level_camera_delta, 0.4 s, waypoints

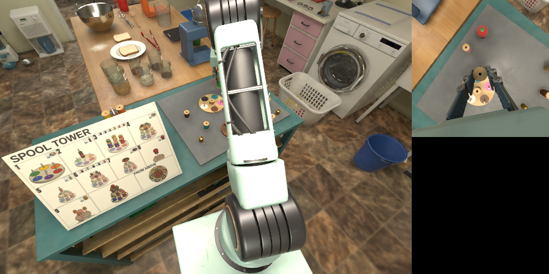R 72 582 764, 4 95 30, 100 -1 -10, 33. Base. Head -18 54. Camera 695, 0 81 58, 100 0 0

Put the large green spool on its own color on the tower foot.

R372477438500489500494 B500500500
